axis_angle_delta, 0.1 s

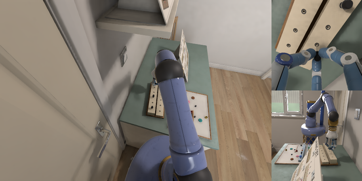R 602 187 107, 0 3 -100, -9 100 3, 8, tips 0 -11 146, 11 6 146, -11 6 146. Base. Camera 11 172 782, 57 17 -80, 28 -96 0

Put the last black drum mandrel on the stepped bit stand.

position: 0.0 0.0 -0.3; rotation: -0.25 -0.68 -0.69 0.1; gripper: 0.0; thumb: 0.0 0.4 -0.2; index: -0.6 -0.3 -0.3; middle: 0.6 -0.4 -0.3
